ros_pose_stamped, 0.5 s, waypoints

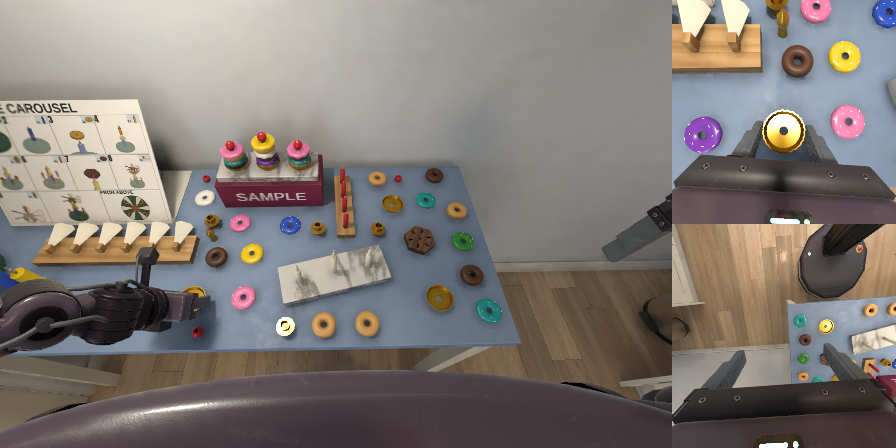R 280 -410 326, 0 0 -100, 0 100 0, 110. L 345 303 32, 42 -6 -91, -13 -99 0, 58. Base. Head -2 56. Camera 124 -2 635, 56 -2 -83, -4 -100 0
right_pose: {position: {x: 0.2798, y: -0.4097, z: 0.3257}, orientation: {x: 0.001, y: -1.000, z: 0.000, w: 0.001}}
right_gripper: {position: 0.1100}
left_pose: {position: {x: 0.3453, y: 0.3030, z: 0.0325}, orientation: {x: 0.974, y: -0.064, z: 0.216, w: 0.014}}
left_gripper: {position: 0.0583}
base: {forward: 0.0000, left: 0.0000, turn_left: 0.000}
head: {pan: -0.036, tilt: 0.979}

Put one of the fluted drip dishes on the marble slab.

right_pose: {position: {x: 0.2792, y: -0.4097, z: 0.3258}, orientation: {x: 0.001, y: -1.000, z: 0.000, w: 0.001}}
left_pose: {position: {x: 0.3522, y: 0.2620, z: 0.0941}, orientation: {x: 0.976, y: -0.029, z: 0.217, w: 0.008}}
left_gripper: {position: 0.0552}
base: {forward: 0.0000, left: 0.0001, turn_left: 0.000}
